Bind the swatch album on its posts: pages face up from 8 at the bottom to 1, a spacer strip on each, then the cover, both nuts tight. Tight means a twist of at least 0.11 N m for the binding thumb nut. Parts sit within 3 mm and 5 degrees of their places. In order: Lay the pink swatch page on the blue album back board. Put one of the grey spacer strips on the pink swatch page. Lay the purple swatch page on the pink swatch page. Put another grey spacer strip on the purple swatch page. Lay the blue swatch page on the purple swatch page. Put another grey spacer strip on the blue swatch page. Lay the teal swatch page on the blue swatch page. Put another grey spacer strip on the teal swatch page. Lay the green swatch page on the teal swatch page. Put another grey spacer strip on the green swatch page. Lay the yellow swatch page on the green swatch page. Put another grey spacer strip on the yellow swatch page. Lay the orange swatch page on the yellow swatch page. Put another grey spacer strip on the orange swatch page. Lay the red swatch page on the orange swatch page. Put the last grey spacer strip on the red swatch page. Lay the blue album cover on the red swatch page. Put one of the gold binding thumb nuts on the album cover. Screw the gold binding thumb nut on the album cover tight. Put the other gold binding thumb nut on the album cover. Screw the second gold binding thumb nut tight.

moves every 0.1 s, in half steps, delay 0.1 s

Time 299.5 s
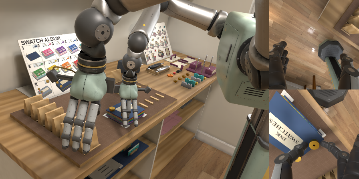C526 R510637474500600501536501407030t500475645i523601631m500523647r477603629e532523531 L484587373500600500516500599126t500576645i523426647m500426647r477426647e552483349

R502498500498392500500
R501498502500392500500e504470476
R501498502500392500500
R502496500500390500500e500490490
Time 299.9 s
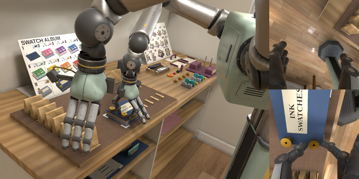C526 R510637474500600500593500463030t500475645i523601631m500523647r477603629e533517527 L484587373500600500516500599126t500576645i523426647m500426647r477426647e552483349

R504498501500394500500
R501498502500390502500e500500500
R501498502500392502500e499510506
R503500503500390500500
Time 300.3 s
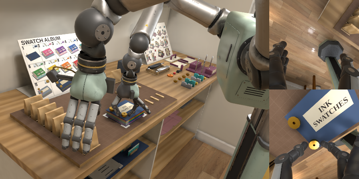C526 R510637474500600500590500543030t500475645i523601631m500523647r477603629e534515525 L484587373500600500516500599126t500576645i523426647m500426647r477426647e552483349

R504500501500390500500e499502498
R502498500500390500500e498504500
R502498500500392500500e499506504
R502498500500390500500e500504502
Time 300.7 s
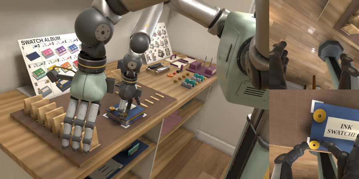C526 R510637474500600500529500596030t500475645i523601631m500523647r477603629e534515526 L484586373500600500516500599126t500576645i523426647m500426647r477426647e552483349

R504500501500390500500e500502502
R501498502500392500500e500498500
R501498502500390500500t500502500i500502498m500498500e500498500
R504498501500392500500
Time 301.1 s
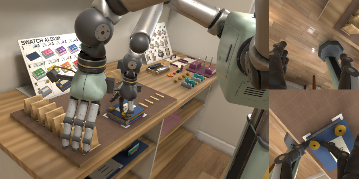C526 R510637473500600500448500586030t500475645i523601631m500523647r477603629e534515526 L484586373500600500516500599126t500576645i523426647m500426647r477426647e552483349

R504498501500402500500t500503499i500501499m500495499r500498502
R502498500500444500500t500501500i500502498m500499500r500500501
R502498500500482500500
Rt500504499i500501499m500495498r500499501
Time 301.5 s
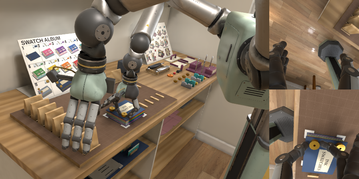C526 R510637473500600500407500536025t500477644i523600631m500520646r477602629e534512523 L484587373500600500516500599126t500576645i523426647m500426647r477426647e552483349

Rt500507498i500498501m500489496r500496504
Rt500509497i500495504m500486495r500493506
Ri500494505r500492506
R504498501500510500500t500508498i500495504r500493505
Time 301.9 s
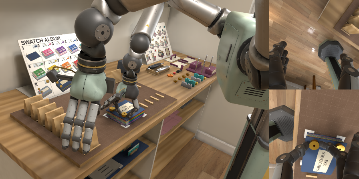C526 R510637473500600500406500535020t500480644i523596635m500518645r477599632e534512523 L484587373500600500516500599126t500576645i523426647m500426647r477426647e552483349

R504498501500548500500i500497502m500488496r500494505
R501498502500588500500t500507498i500497502r500493504
R501498502498604501500m500487496r500493504
R503498503500606502500i500498501r500494504
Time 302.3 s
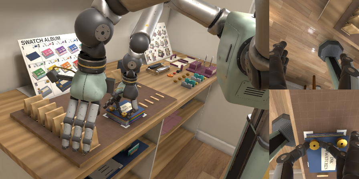C526 R510637473501600500424500565020t500481644i523590639m500518645r477590639e534515526 L484587373500600500516500599126t500576645i523426647m500426647r477426647e552483349

R503498503500606500500i500497502r500493504
R502500500500606500500
R502498500500606500500i500497502r500498501
R502498500500606500500i500499501r500499500e497524512
